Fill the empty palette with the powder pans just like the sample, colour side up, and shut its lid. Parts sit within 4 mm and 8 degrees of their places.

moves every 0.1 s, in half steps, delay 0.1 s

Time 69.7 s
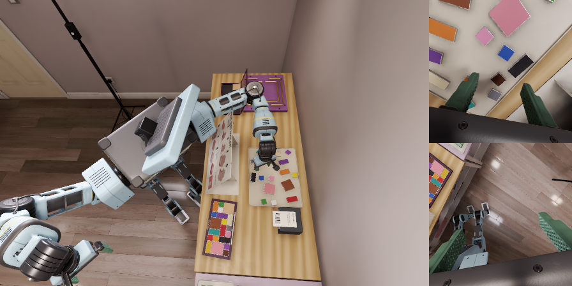C559 R391697261500600500427500431110e331675295 L546802380500600501405500467064e538729454

L504544395498518498500e528480385
L504544397498516500500
L501548402500514500500e511494381
L499546410498510500500e503504393
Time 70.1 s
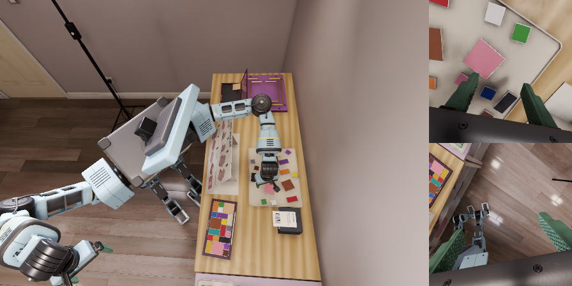C559 R391697261500600500427500431110e331675295 L546812358500600501402500479064e542727428

L500538424
L498532445
L497528466
L498512482
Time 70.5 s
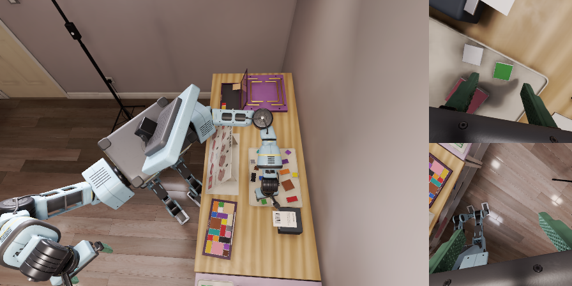C559 R391697261500600500427500431110e331675295 L545819345500600500402500481064e542730414

L499502494500500498500
hold
hold
L502510500500500500474
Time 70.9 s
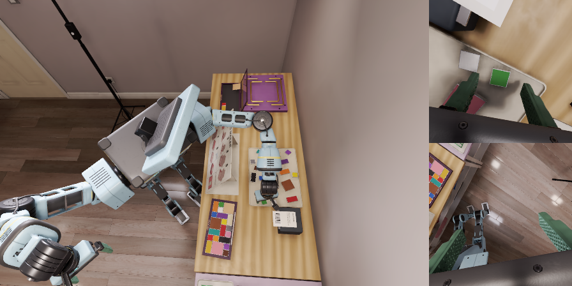C559 R391697261500600500427500431110e331675295 L545820344500600500402500481064e541730413

L502520498
L502522500
L502516500
L500510500
